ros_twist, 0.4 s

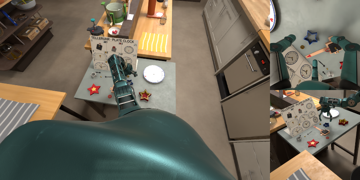R 529 274 107, 0 -1 -100, -69 72 0, 109, tips 0 -69 153, 52 30 153, -52 30 153. Base. Camera 90 25 837, 44 18 -88, 38 -93 0

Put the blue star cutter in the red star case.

twist: {linear: {x: 0.008, y: 0.018, z: -0.001}, angular: {x: 0.01, y: 0.01, z: -0.04}}
gripper: {position: 0.105}
thumb: {thumb_x: 0.000, thumb_y: 0.017, thumb_z: 0.000}
index: {index_x: 0.000, index_y: 0.000, index_z: 0.000}
middle: {middle_x: 0.000, middle_y: 0.000, middle_z: 0.000}
cmd_vel: {linear: {x: 0.000, y: 0.000}, angular: {z: 0.000}}
